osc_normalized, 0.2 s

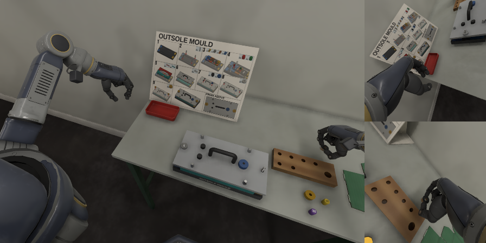R 567 -314 77, 0 0 -100, 94 35 0, 9, tips 18 30 107, 19 63 108, 6 45 63, -10 43 56, -22 41 51. L 486 401 164, 0 0 -100, -71 71 0, 24, tips 15 -27 125, 23 -66 125, 7 -66 125, -10 -40 66, -21 -39 59. Base. Camera 106 26 606, 60 22 -77, 34 -94 0

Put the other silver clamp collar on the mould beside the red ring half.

[-0.173, 0.224, 0.041, -0.003, 0.010, 0.096, 1.00, 0.000, 0.000, 0.000, 0.000, 0.000, 0.000, 0.000, 0.000, 0.000, 0.000, 0.000, 0.000, 0.000, 0.000, 0.000, 0.000, 0.000, 0.000, 0.000, 0.000, 0.000, 0.50, 0.000, 0.000, 0.000, 0.000, 0.000, 0.000, 0.000, 0.000, 0.000, 0.000, 0.000, 0.000, 0.000, 0.000, 0.000, 0.000, 0.000, 0.000]
